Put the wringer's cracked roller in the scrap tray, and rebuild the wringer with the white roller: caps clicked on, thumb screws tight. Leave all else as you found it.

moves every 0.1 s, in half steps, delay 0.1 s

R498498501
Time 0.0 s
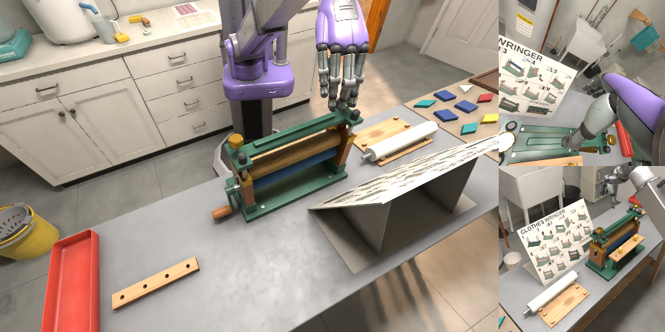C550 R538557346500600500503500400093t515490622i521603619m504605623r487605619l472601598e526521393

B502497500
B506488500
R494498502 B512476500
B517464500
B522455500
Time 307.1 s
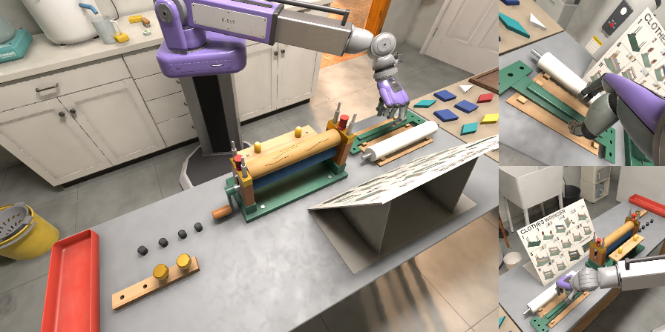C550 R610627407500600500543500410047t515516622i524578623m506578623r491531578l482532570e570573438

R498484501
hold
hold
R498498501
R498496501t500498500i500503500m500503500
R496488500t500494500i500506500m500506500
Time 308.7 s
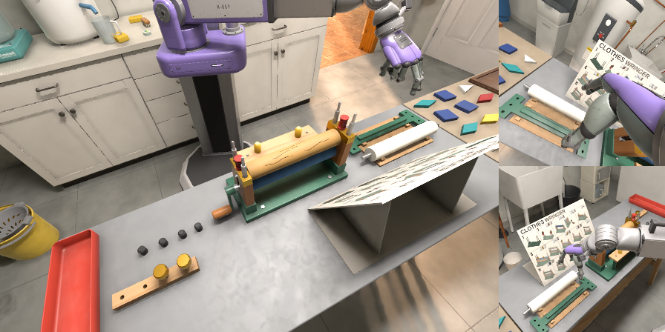C550 R600589402519598509542500409093t515490622i524603619m506604623r491531578l482532570e554544432

R421450440509500479500
R421456440509500479500
R420456443509500479500
R420460443510500481500
R420464441508500482500
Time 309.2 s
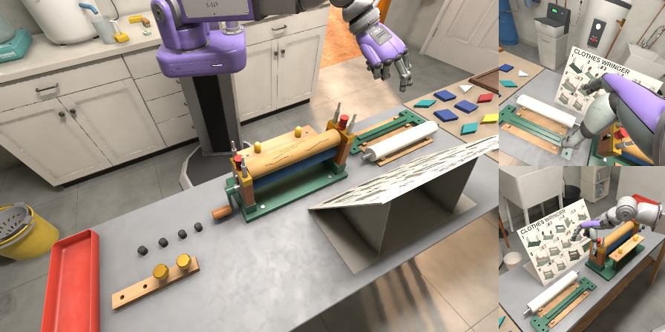C550 R581577387537592517543500410093t515490622i524603619m506605623r491531578l482532570e530536418

R420474443506500487500
R419484445
R421496451
R427506460
R444520470
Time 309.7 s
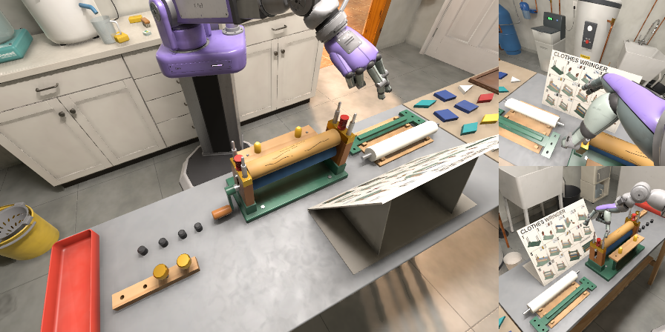C550 R560573372543588520543500410093t515490622i524603619m506605623r491531578l482532570e506535404

R461530481
R479538489
R488540496
R495540498
R498540501
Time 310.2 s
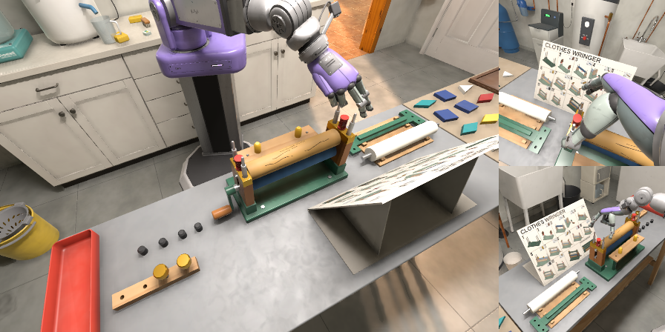C550 R554582369543588520543500410093t515490622i524603619m506605623r491531578l482532570e502542402

R500542500
R498542501
R498536501
R498526501
hold
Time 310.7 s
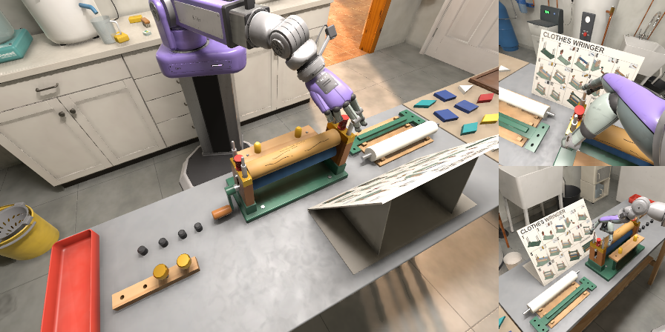C550 R555592369543588520543500410093t515490622i524603619m506605623r491531578l482532570e502549402

R498502501
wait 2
R497506499
R497516499
R497522499500502500500
R497524499
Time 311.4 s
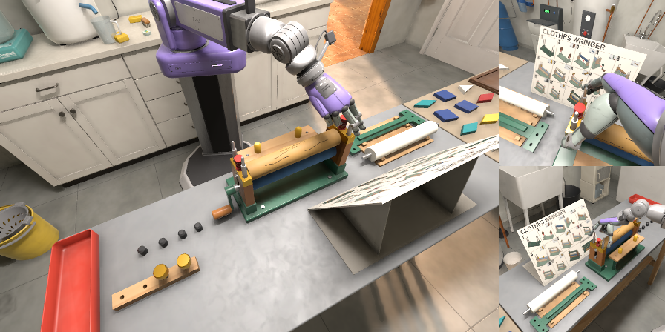C550 R555595369543588520543500410093t515490622i524603619m506605623r491531578l482532570e502552401

R496522500
R496518500
R497514499
R500512500
R498510501
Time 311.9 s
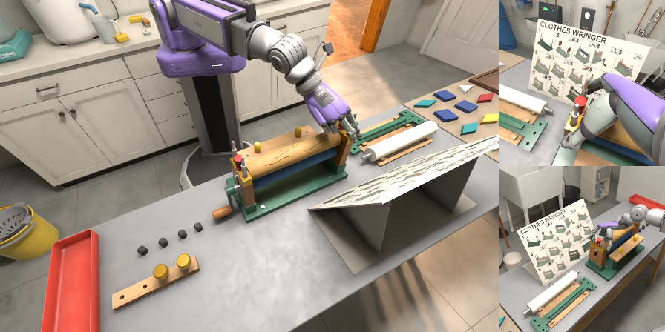C550 R554600368543588520542500409093t515490622i524603619m506605623r491531578l482532570e502557401

R499508503
R499508503
R499508503
R498504501
hold
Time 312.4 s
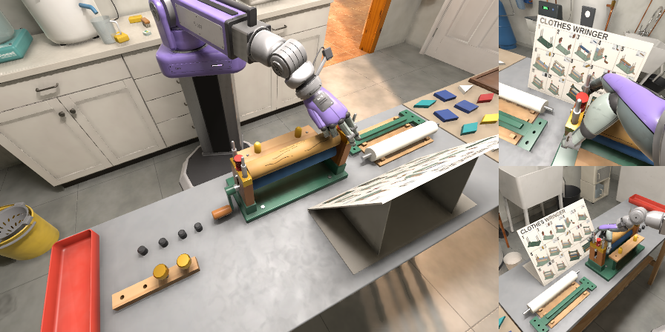C550 R555603368543588520542500409093t515490622i524603619m506605623r491531578l482532570e502559401

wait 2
R498500501t500504500i500497501m500497500
R496502501t500507500i500494502m500494500
Rt500510500i500491503m500491500
Rt500510500i500490503m500490500
Rt500510500i500501500m500489500
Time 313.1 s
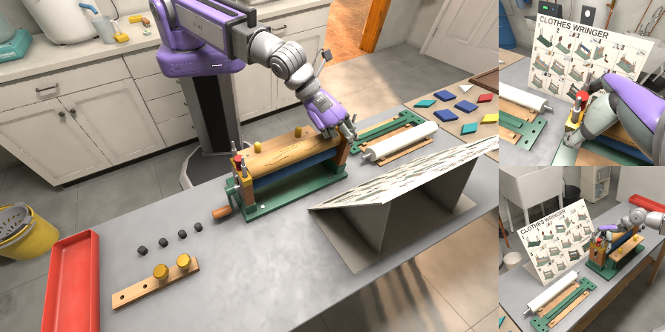C550 R554604368543588520542500409086t515497623i524598621m506599623r491531578l482532570e502560401

Rt500504500i499500500m500501500
Rt500511500i499494501m500496500r500499498l501500499
Rt501522500i499486503m500488500r500499496l501499496
Rt502530498i499482503m500482499l502499496
Rr500499496l502499496
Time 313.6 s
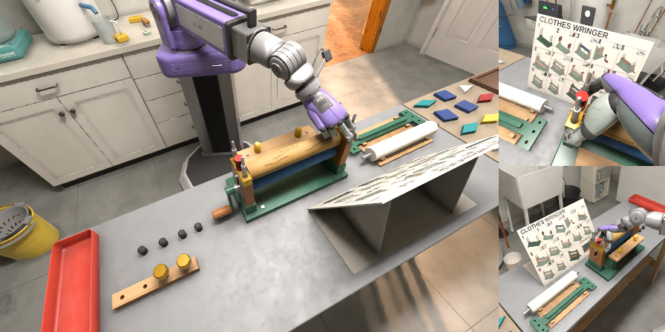C550 R554604368543588520542500409080t515502622i524597621m506596623r492531577l482532569e502560402

Rt502531497i499483502m499483499r500499496l502500496
Rr500499496l501499496
Rr500499496l501499496
Rr500499496l500499496
Rm500483499r500499496
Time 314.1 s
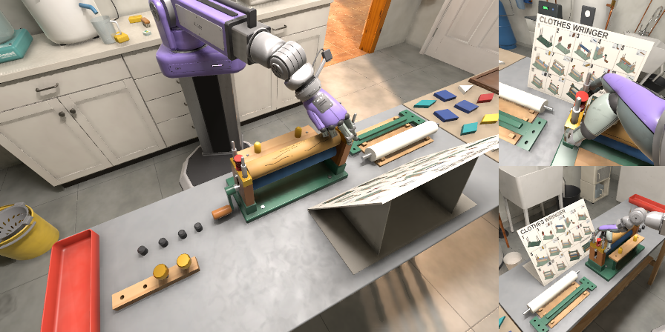C550 R554604368543588520542500409078t515502622i524596621m506595623r492529571l484530562e502560401

R499496503r500499496l500500498
R499494503r500500496l500501498
R499490503
R498488501
R498486501r500500497
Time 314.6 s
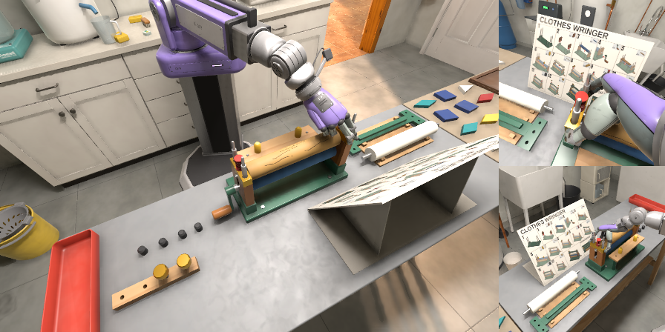C550 R555603368543588520542500409078t514502623i524595621m506595623r492529566l483531557e502559401

R496488501
R497490503
R496490501
hold
hold
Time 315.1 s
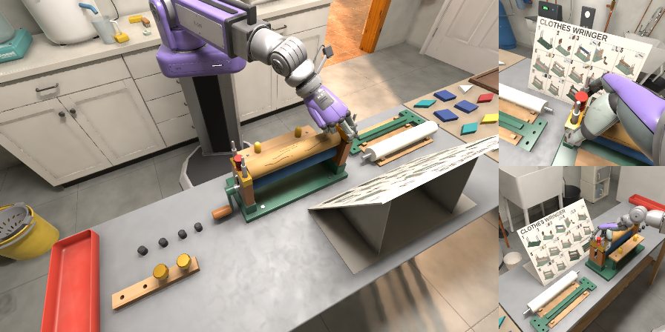C550 R554602368543588520542500409078t514502623i524595622m506595623r492528564l483531557e502558401

hold
R499486503
R499478503
R499472503
R498474501
R498472501
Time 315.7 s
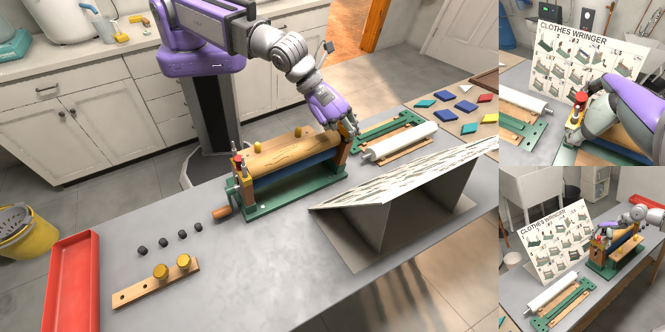C550 R555599368543588520542500409078t514502623i524595622m506595623r492528564l483531557e502555402

R496472501
R498472501
R498470501
R496468501
R496470501
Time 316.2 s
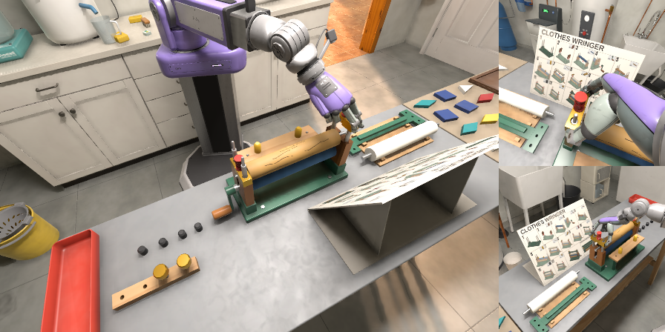C550 R555591368543588520542500409078t514501623i524595622m506595623r492528564l483531557e502549401

R498474501
R498474501
R498474501
R498474501
R498472501
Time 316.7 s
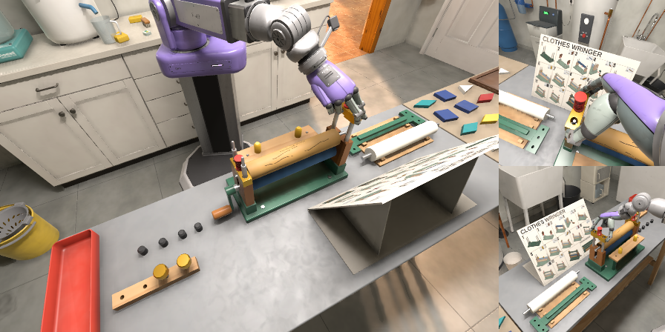C550 R555586368543588520542500409078t514501623i524595622m506595623r492528564l483531557e502545401

R498472501
R497474499
R497472499
R496472501
R497472503
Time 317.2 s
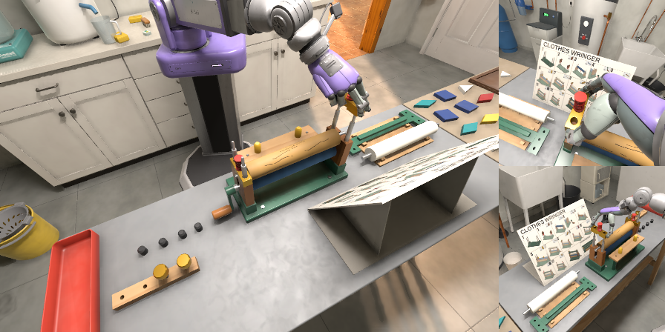C550 R555580368543588520542500409078t514501623i524595622m506595623r492528564l483531557e502540401

R497468503
R494460500
R480460497
R464466490
R442480484
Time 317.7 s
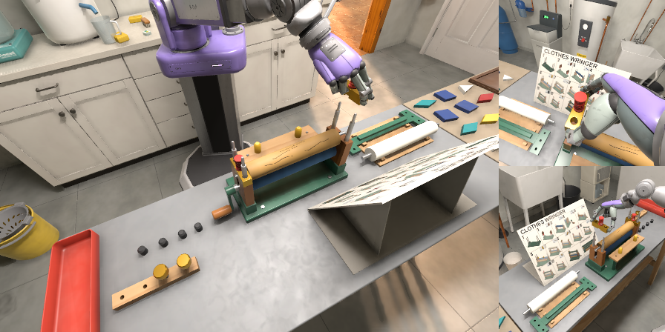C550 R553572368543588520542500409078t514501623i524595622m506595623r492528564l483531557e501534401

R423494478
R411502474
R410502472t504532497i499485502m499483499
R407498469
R408494467
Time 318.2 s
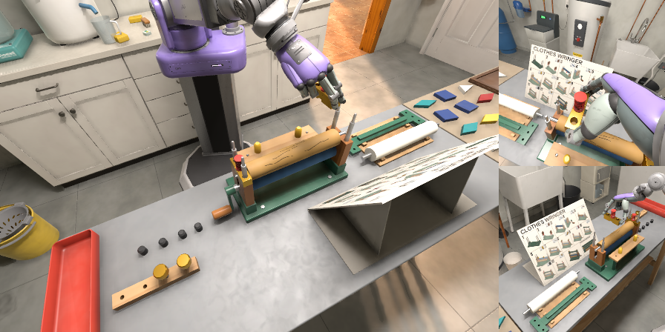C550 R534571362543588520542500409078t514501623i524595622m506595623r492528564l483531557e485533397

R408492467
R408492467
R409494470
R410498472t501532496
R408498471
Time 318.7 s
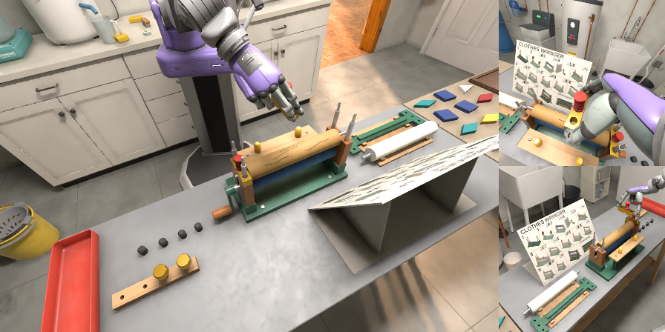C550 R511570353543588520542500409078t516501623i524595622m505595623r492528564l483531557e466533390

R405498470
R408498471
R408498473
R408498473
R408498473
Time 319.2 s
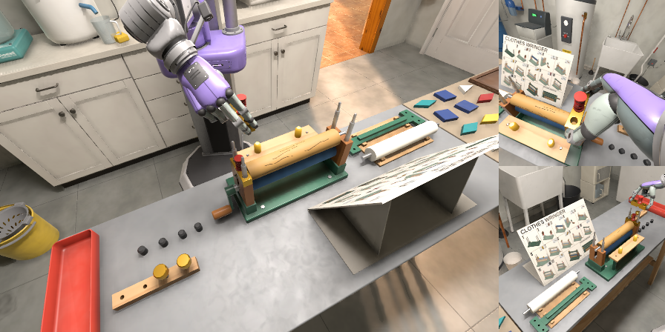C550 R488570345543588520542500409078t515502622i524595622m505595623r492528564l483531557e448533384

R408500471
R408500471
R409500469
R411500470
R413500469
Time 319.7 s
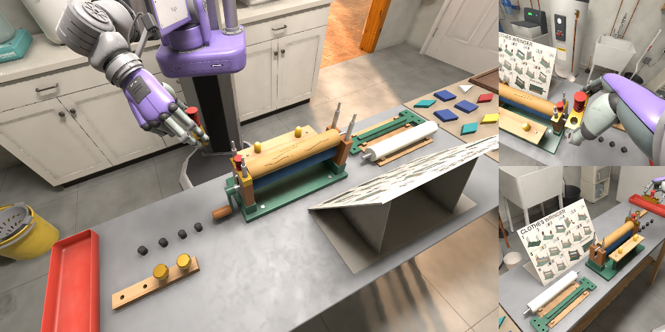C550 R464571337543588520542500409078t515502622i524595622m505595623r492528564l483531557e429533376

R411498470
R409496469
R408496467
R409498469
R409502470t501531497m501483499
